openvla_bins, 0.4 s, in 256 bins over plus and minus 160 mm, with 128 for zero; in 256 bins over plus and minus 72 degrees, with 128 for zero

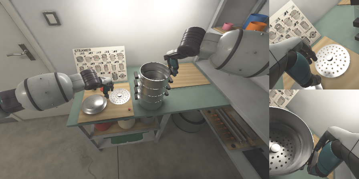R 230 -118 660, 22 64 74, -14 -73 67, 29, tips 21 24 153, 22 90 154, 9 56 79. L -182 22 768, 0 68 73, -12 72 -68, 48, tips 21 -24 154, 33 -92 155, 9 -92 154. Base. Head -8 47. Camera 682, 0 -68 -73

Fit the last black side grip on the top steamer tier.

128 127 127 128 128 128 72 125 105 132 125 149 132 128 128 128 128 128 128 128 128 128 101 128 128 128 128 128 128 128 128 128 128 128 128 128 128
